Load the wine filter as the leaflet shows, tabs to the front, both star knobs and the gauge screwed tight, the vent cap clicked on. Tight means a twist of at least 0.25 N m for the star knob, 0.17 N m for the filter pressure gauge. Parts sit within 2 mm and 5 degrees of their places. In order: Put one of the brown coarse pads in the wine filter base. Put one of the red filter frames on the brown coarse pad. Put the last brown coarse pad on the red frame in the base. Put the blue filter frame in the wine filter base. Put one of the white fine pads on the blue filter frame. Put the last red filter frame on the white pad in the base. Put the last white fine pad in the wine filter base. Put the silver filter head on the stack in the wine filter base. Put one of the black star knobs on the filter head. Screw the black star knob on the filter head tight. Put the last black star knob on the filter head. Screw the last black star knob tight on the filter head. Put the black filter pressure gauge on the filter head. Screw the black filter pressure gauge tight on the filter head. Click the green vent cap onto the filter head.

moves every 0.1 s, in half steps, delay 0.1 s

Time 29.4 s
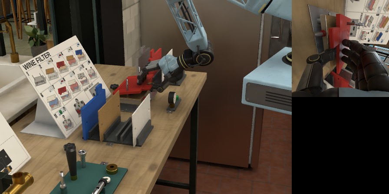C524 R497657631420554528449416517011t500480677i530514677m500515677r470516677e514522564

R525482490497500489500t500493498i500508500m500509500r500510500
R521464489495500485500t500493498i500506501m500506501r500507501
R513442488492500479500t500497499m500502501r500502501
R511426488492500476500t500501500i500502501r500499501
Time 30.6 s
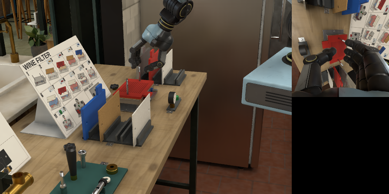C524 R491630609454588516417452528023t500476676i530522678m500522678r470522678e546476534

R456484447495500482500
R453486445495498482500
R456488445493500483500e476516431
R456488442493500483500e473522425
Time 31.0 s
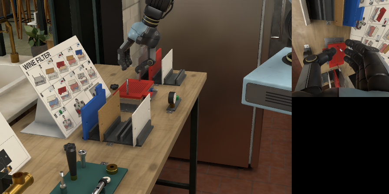C524 R482627598465593512412463530023t500476676i530522678m500522678r470522678e546476524

R447492424495500482500e474524421
R442496408496500486500e477526418
R442506397497500492500e481526419
R447516400e487524430
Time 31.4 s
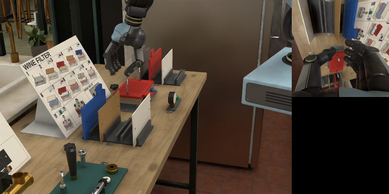C524 R471626580475596509409473530023t500476676i530522678m500522678r470522678e541481508

R455528412
R466542433
R478556459
R489564479
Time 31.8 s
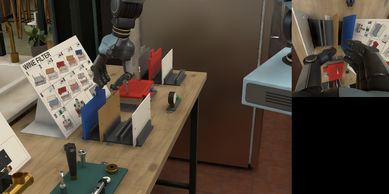C524 R464634566475596509408474531023t500476676i530522678m500522678r470522678e537487500

R497562495e465526515
R501554501
R501548501
R501540501
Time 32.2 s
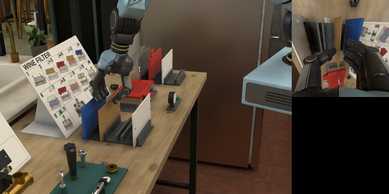C524 R463646565475596509409474531023t500476676i530522678m500522678r470522678e531492503

R500528500
R501516499
hold
R501502501
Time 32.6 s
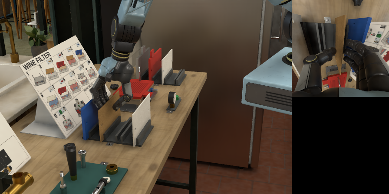C524 R464650565475596509409473530023t500476676i530522678m500522678r470522678e529493506

hold
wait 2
Rt500502500i500497500m500497500r500497500
Rt500504500i500495500m500495500r500495500
Rt500504500i500495500r500494500
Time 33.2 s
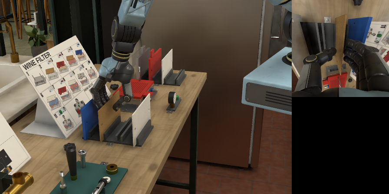C524 R463650565475596508409473530019t500477676i530520678m500520678r470520678e529493506

Rt500504500i500494500m500495500r500494500
Rt500504500i500494500m500495500r500494500
Rt500504500i500494500m500495500r500494500
Rt500504500i500494500m500495500r500494500
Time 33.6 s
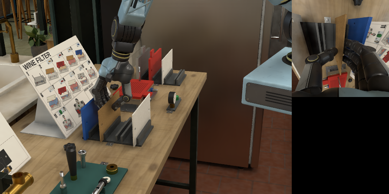C524 R463650565475596508409473530009t500481676i530513678m500514678r470514678e529493506

Rt500504500i500494500m500495500r500494500
Rt500504501i500495500m500495500r500495500
Rt500504501m500495500
R500496500500500497500t500503499i500498499m500499499r500498499
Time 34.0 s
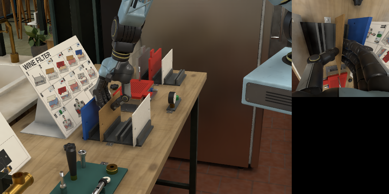C524 R463650565475596508409473530001t500485676i530509679m500509678r470509679e529493506

R497490500498500493500t500514493i500492496m500494497r500492496
R496476502497500489500t500524486i500486493m500488494r500486493
R496456502495500485500t500528483i500484492m500485493r500484492
R497432503495502482500t500527484e510504458
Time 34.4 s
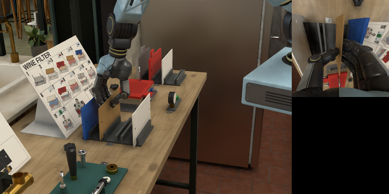C524 R463646565481598506407480531000t500487675i530508678m500508677r470507678e529495501

R499410501495502485500i500483492m500485493r500483492e523490462
R499394504498500490500t500527485e537472474
R503386511e546456487
R511390521500500500500e552450498
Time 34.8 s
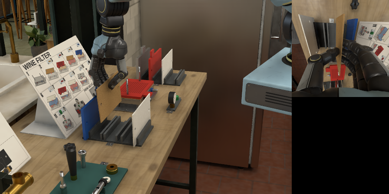C524 R463626566488599504406488531000t500487675i530508678m500508677r470507678e536489495

R516402533502500507500e557448508
R521424543505500515500
R527454551509500526500
R531482552510500531500
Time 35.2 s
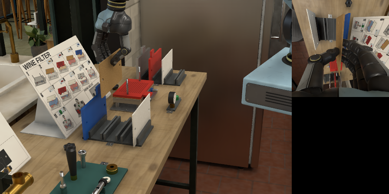C524 R467610574478597507408477531000t500487675i530508678m500508677r470507678e548478499

R530500551510500531500
R527506545512500529500e551458566
R522508538510500525500e539468559
R520506529507500519500e527478548
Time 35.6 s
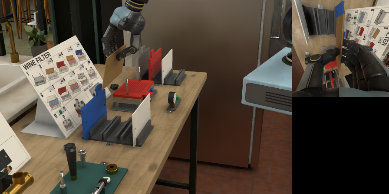C524 R472610583459590514414457529000t500487675i530508678m500508677r470507678e558469512

R513506522505500515500e522484544
R511506521504500514500
R512506519504500514500
R514506520505500512500
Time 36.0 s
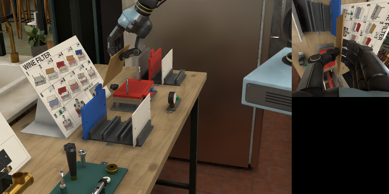C524 R474612588450585517419447527000t500487675i530508678m500508677r470507678e562466521

R515510519505500512500e490504502
R515512522505500515500e472514480
R514512526505500518500e458524468
R514510529507500519500e453528469
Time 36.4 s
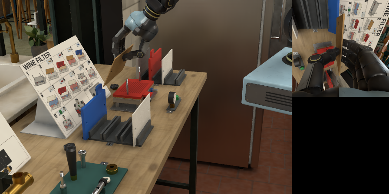C524 R477614593442579520425439525000t500487675i530508678m500508677r470507678e558469520

R515512532508500521500
R521520540509500526500e429546493
R526528550510500533500e416558525
R530534556513500536500e403572545
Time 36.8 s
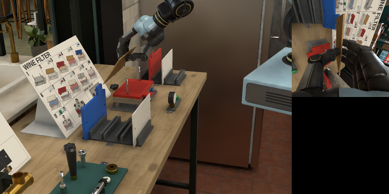C524 R480617600429566524437425521000t500487675i530508678m500508677r470507678e545477519

R530536556513500536500e396586557
R527536554512500535500
R526538552511500536500
R529540552511500536500
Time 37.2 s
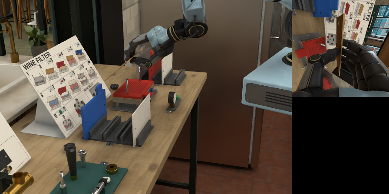C524 R485623612416545529457411514000t500487675i530508678m500508677r470507678e525495531

R528542549510500533500
R524542548510500533500
R524544548509498535500
R526548552511498536500
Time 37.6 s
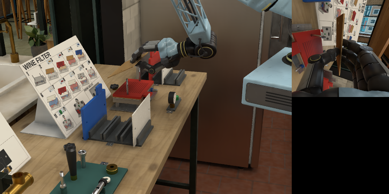C524 R491630622408522532478403506000t500487675i530508678m500508677r470507678e512519551

R526550550509498535500e485620631
R522550541507498531500e509596634
R516540530506500524500e518568607
R509528516e510544557
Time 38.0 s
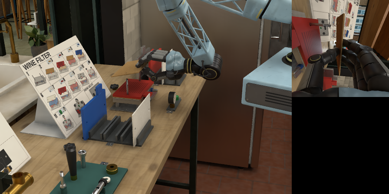C524 R495639631406501533498400499000t500487675i530508678m500508677r470507678e511539575

R501516501e506522524
R500506497
hold
R499500501500498500500
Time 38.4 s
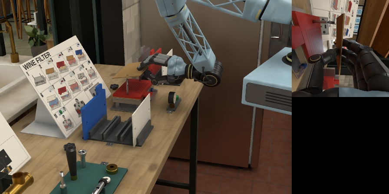C524 R496641632406500533500400499000t500487675i530508678m500508677r470507678e512541578

hold
R500500500
hold
hold
hold
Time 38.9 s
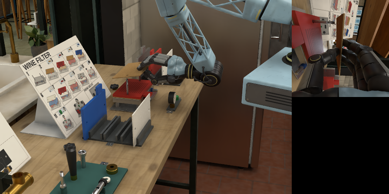C524 R495641632405500532500400499000t500487675i530508678m500508677r470507678e512542578

hold
R500504500
R499510501
R497516500
R497518500499500499500e503510511
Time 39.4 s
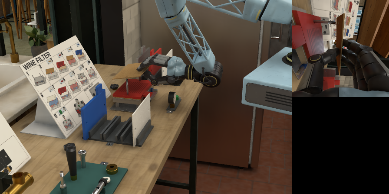C524 R495643632405500532500400499000t500487675i530508678m500508677r470507678e512543579

R497520500495502493500
R499520501493502483500
R497524500491500474500
R496526499488500468500
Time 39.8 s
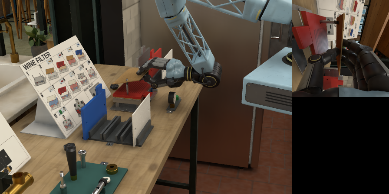C524 R494648632406510532490401503000t500487675i530508678m500508677r470507678e511541577

R497522500490500469500
R499516501493500478500
R499510501496500486500
hold
